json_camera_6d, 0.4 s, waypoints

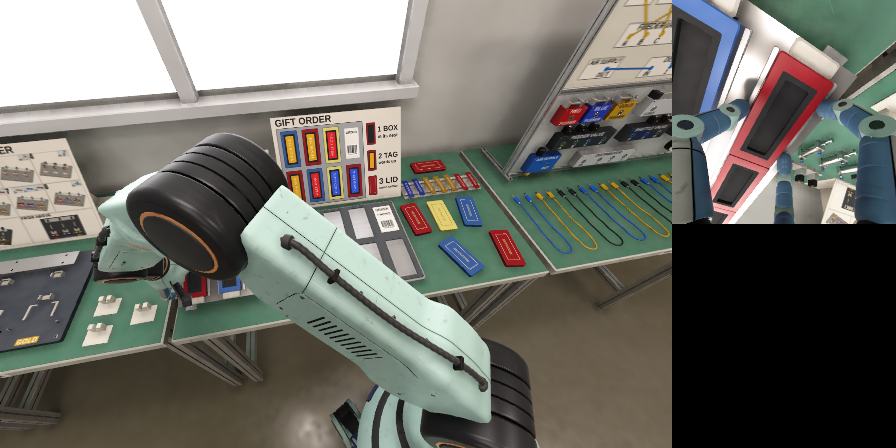R -384 128 704, -7 27 96, -98 14 -11, 77, tips 0 -47 146, 40 23 146, -40 23 146. Base. Head -34 51. Camera 1525, 0 -63 -77
{"arm": {"position": [-0.384, 0.128, 0.704], "rotation": [0.169, 0.951, -0.258, -0.983, 0.144, -0.114], "gripper": 0.077, "thumb": [0.000, -0.047, 0.146], "index": [0.040, 0.023, 0.146], "middle": [-0.040, 0.023, 0.146]}, "base": [0.000, 0.000, 0.000], "head": [-0.588, 0.886]}

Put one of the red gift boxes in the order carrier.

{"arm": {"position": [-0.384, 0.129, 0.704], "rotation": [0.169, 0.951, -0.258, -0.983, 0.144, -0.114], "gripper": 0.064, "thumb": [0.000, -0.042, 0.146], "index": [0.033, 0.019, 0.145], "middle": [-0.031, 0.018, 0.145]}, "base": [0.000, 0.000, 0.000], "head": [-0.588, 0.886]}
